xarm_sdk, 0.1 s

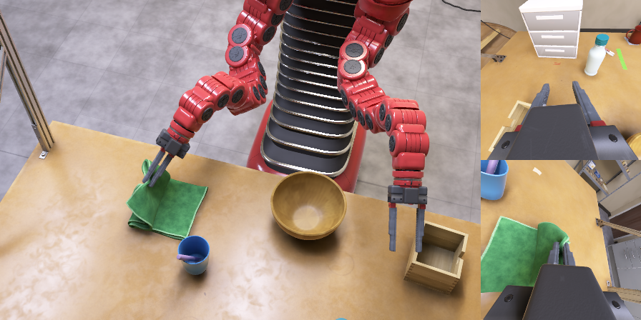R 770 -312 116, 72 -35 -59, 1 -86 52, 7. L 822 347 201, 80 20 -57, 24 -97 0, 47. Camera 1541 177 1409, -56 -17 -81, -29 96 0
right.set_servo_cartesian([770.1, -312.4, 116.3, 138.9, -37.9, 28.6])
right.set_gripper_position(79)
left.set_servo_cartesian([821.7, 347.0, 200.9, 179.9, -55.4, 14.0])
left.set_gripper_position(498)

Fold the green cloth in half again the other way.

right.set_servo_cartesian([772.6, -365.7, 123.8, 141.4, -39.9, 27.5])
right.set_gripper_position(44)
left.set_servo_cartesian([821.7, 346.8, 200.9, 180.0, -55.4, 13.9])
